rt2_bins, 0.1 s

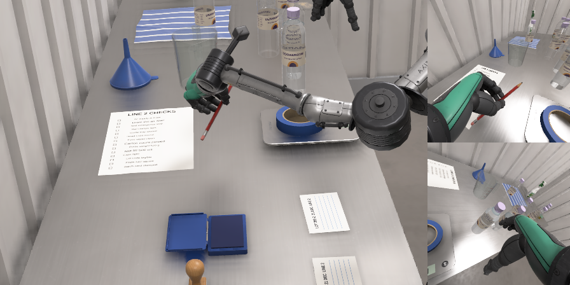R 450 88 208, 0 0 -100, 100 0 0, 96, tips 15 -12 123, 21 106 124, 4 106 125, -13 107 122, -28 104 102. L 493 435 124, 5 -58 -82, -100 -4 -4, 2, tips 15 -38 124, 20 -56 125, 4 -54 125, -13 -51 121, -27 -51 109. Camera -527 1399 827, 64 -58 -50, -70 -71 -7

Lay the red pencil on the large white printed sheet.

0 128 128 128 128 128 128 0 128 128 128 128 128 128 128 128 128 128 128 128 128 128 128 142 138 120 144 130 130 254 128 128 128 128 128 128 128 128 128 128 128 128 128 128 128
